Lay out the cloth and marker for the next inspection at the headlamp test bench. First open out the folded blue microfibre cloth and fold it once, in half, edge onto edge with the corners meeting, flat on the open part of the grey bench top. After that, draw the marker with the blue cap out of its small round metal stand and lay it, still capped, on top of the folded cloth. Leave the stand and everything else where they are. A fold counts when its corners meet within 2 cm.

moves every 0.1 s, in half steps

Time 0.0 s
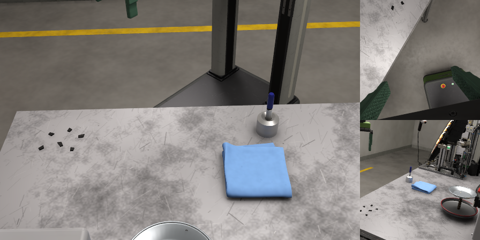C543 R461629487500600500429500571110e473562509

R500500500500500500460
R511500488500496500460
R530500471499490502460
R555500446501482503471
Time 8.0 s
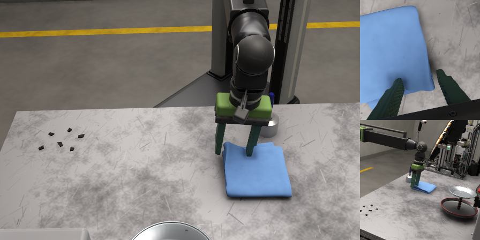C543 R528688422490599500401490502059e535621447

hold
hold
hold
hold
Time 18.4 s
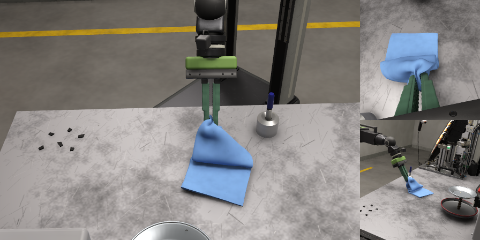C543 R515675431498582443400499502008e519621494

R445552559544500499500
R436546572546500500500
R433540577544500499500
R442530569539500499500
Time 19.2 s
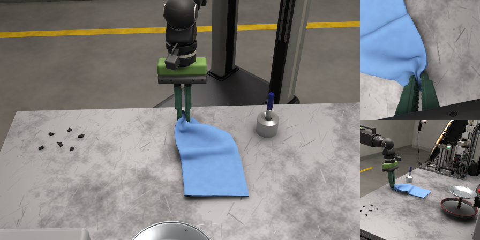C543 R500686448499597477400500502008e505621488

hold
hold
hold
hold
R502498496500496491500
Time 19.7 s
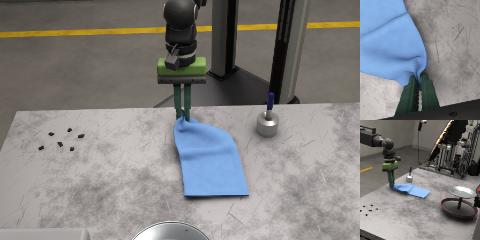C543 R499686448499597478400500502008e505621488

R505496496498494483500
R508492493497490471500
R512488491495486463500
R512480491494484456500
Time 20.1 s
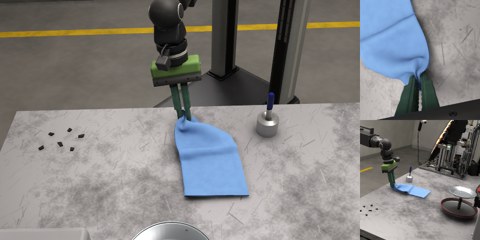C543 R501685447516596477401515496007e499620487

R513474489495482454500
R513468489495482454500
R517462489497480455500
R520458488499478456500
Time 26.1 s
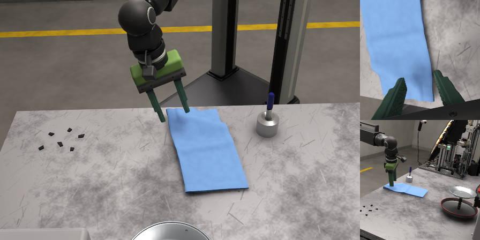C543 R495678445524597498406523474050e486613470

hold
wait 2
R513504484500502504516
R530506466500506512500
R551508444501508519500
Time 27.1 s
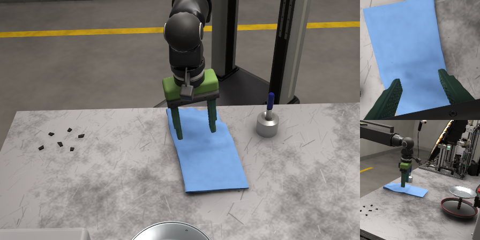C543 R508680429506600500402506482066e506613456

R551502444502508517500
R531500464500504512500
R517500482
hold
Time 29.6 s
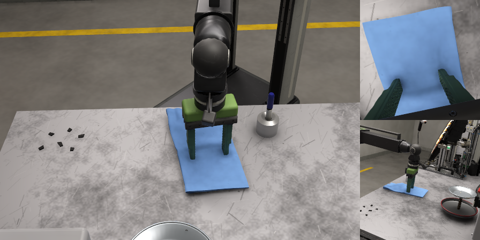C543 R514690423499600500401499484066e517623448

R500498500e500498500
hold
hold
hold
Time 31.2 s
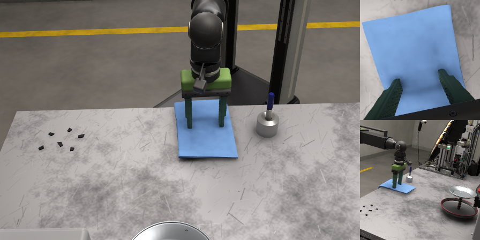C543 R513690449500600499400500497066e516623474

R498500579502506501500
R498500570
R500500555503504499500
R499500536
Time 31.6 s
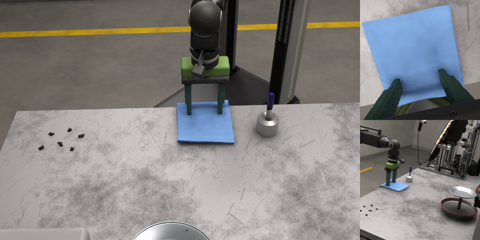C543 R513690460500600500400500500066e516623485

hold
hold
hold
hold
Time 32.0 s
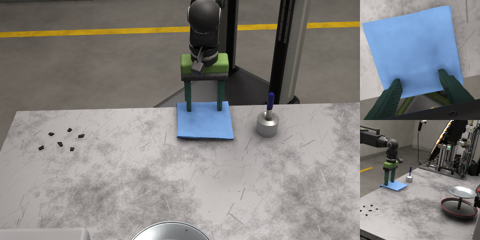C543 R513690462500600500400500500066e516623487

hold
hold
hold
hold
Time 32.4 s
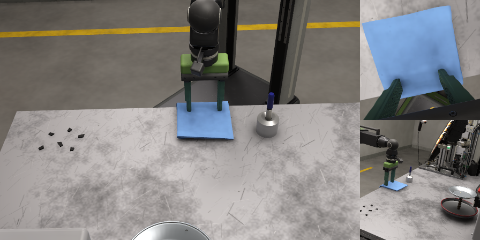C543 R513690463500600500400500500066e516623487

hold
hold
hold
hold
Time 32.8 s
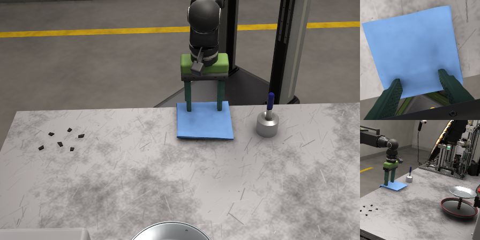C543 R513690463500600500400500500066e516623487

hold
hold
hold
hold
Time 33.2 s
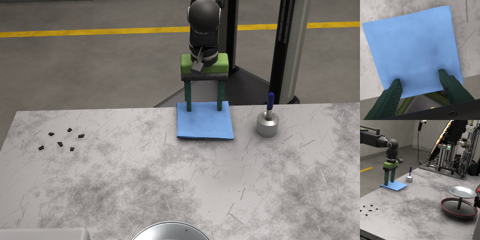C543 R513690463500600500400500500066e516623487

hold
hold
hold
hold
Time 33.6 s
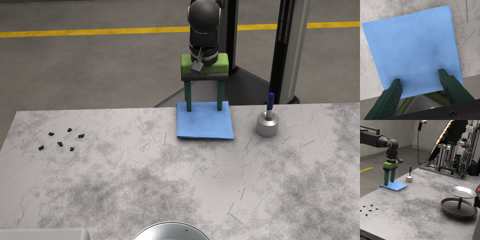C543 R513690463500600500400500500066e516623487

hold
hold
hold
hold
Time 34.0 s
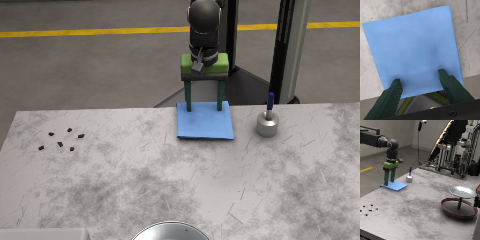C543 R513690463500600500400500500066e516623487

R501500485
R501500469
R503502449
R502502433
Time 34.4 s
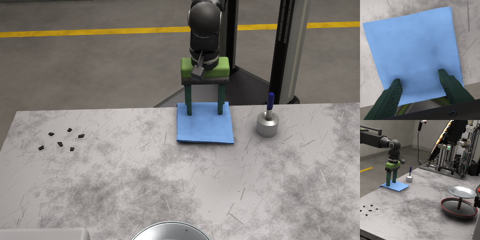C543 R513690458500600501400500500066e516623483

R503500424
R503500420
R503500420
R503500420
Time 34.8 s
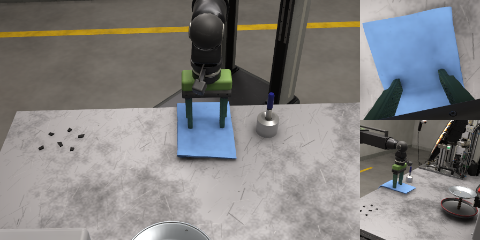C543 R513690445500600501400500500066e516623471

R503502420
R503502420
R503500420
R503500420
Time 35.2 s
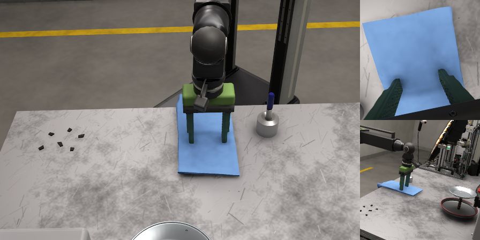C543 R514690433500600501400500500066e517623458

R504500418
R503502420
R503502431
R502502446
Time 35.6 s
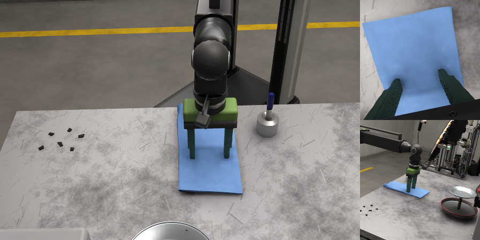C543 R514690421500600501400500500066e517623446

R501500464
hold
R500500491
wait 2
R501496498
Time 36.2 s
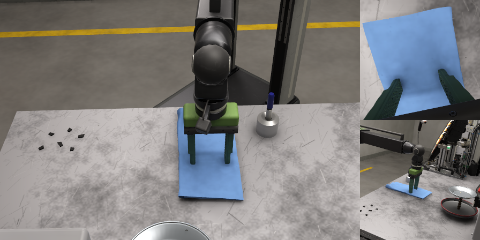C543 R514690418500600501400500500066e517623442

R501484498e502482501
R501466498e502466501
R501454498e502454501
R500454500e502456501
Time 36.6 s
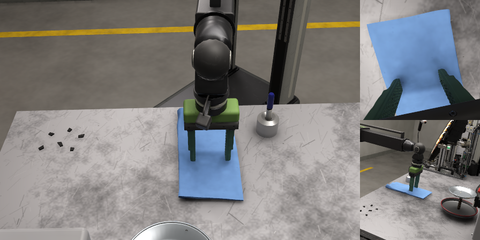C543 R514686418500600500400500500066e517619442

R500470500e501470503
hold
hold
hold
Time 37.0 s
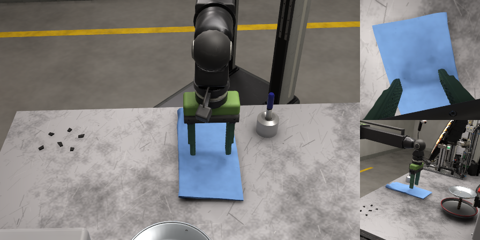C543 R514682418500600500400500500066e517615442

R504500514500492500460
R508500527500482500500
R515500547500472500500
R517498560500464500500
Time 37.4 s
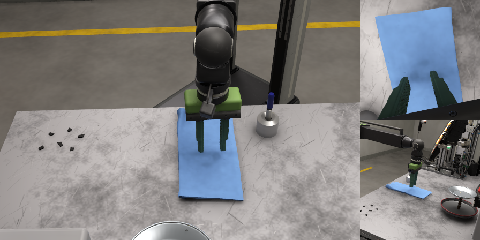C543 R516682421500600500400500492030e518615446

R521500566500458500500
R522500569500456500500
R522500572500456500500
R522500572500456500500
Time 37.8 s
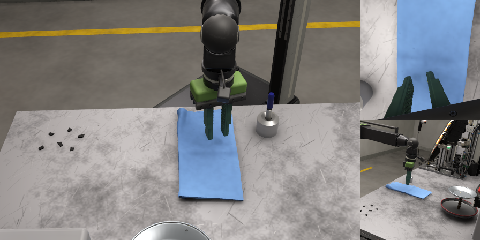C543 R519682432500600500405500469026e521615457

R522498572500456500500
R522498572502456501500
R522500572502456501500
R522500569502458501500
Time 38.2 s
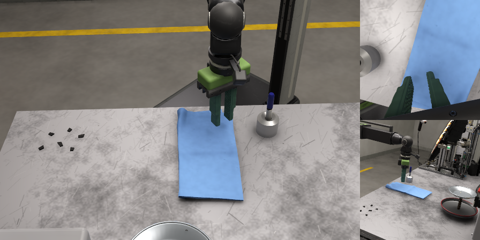C543 R523682444500600500416499446026e525615469

R518500558500464500500
R514500546500472500500
R509500530501482498500
hold
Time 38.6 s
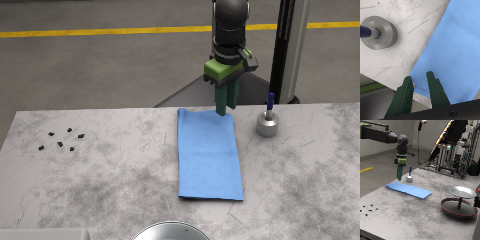C543 R526682452500600499427499432026e527615478

hold
hold
hold
R492500498
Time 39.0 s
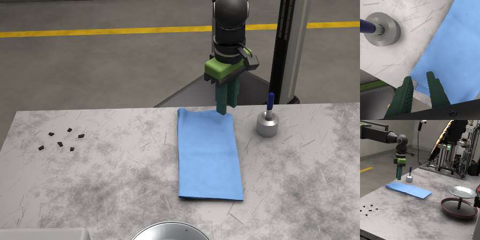C543 R526682453500600500428500431026e527615478

R486500497502500501500
R486500497
hold
hold
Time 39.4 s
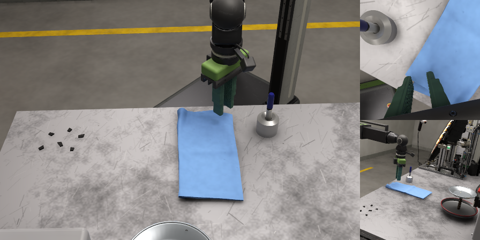C543 R524682452500600501428500431026e526615477

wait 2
R500510500e501510503
R500524500e501524503
R500536500e501536503
R500536500e501536503
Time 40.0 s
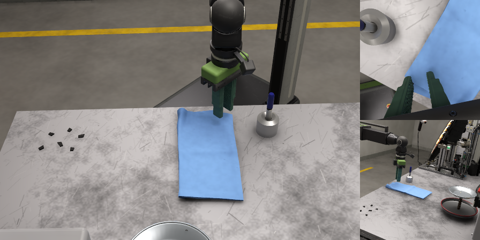C543 R524685453500600501428500431026e526618477

R500524500e501524503
R500512500
hold
hold
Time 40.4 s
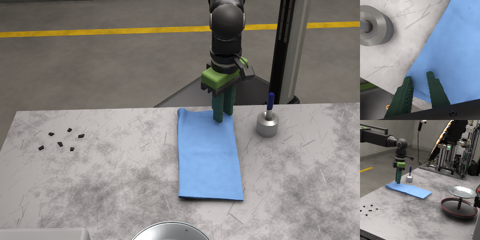C543 R524688453500600501428500431026e526621477

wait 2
R500502500
hold
R500506500
R500508500
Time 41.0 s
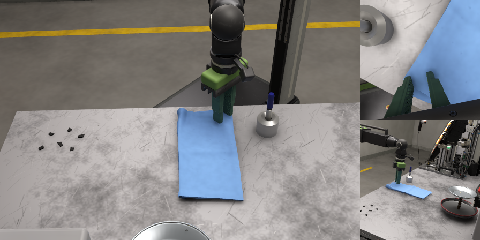C543 R524688453500600501428500431026e526621477

R500510500
R500510500
R500510500
R500512500
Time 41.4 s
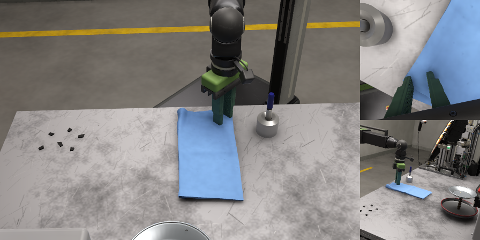C543 R524690453500600500428500431026e526623477

R500498500e500498500
hold
hold
hold
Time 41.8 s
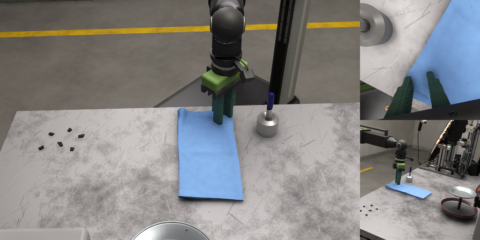C543 R524690453499600500428500431026e526623477

hold
R500500500500500500490
R500500500500500500490
R500500500500500500491
